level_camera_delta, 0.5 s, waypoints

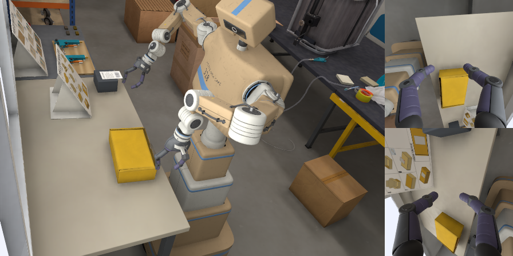R -125 1002 1514, -49 81 -31, 78 57 27, 43, tips 0 -30 146, 0 29 146. L 101 906 871, -17 98 -6, -92 -18 -36, 59, tips 0 38 146, 0 -38 147. Base. Camera 1942, 13 62 77, 98 -21 0

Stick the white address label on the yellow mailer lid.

R485513621501500519482t500511498i500485496 L500500500500500500501t500500500i500499500 B500500500
